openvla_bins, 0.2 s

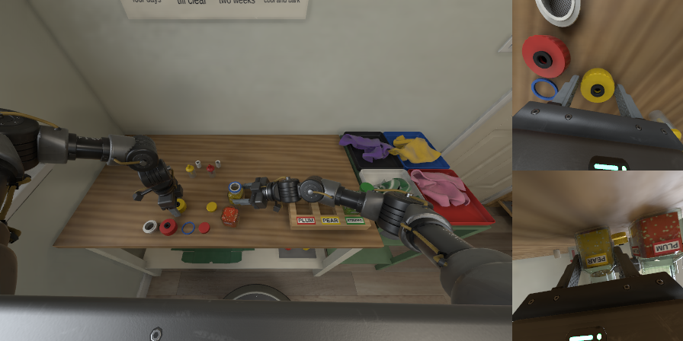R -67 93 731, -88 12 46, -21 77 -60, 58. L -308 137 731, 0 62 79, -21 -77 60, 66. Base. Camera 679, 0 -62 -79

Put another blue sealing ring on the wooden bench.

128 128 128 128 128 128 104 129 119 117 128 128 128 153 128 128 128
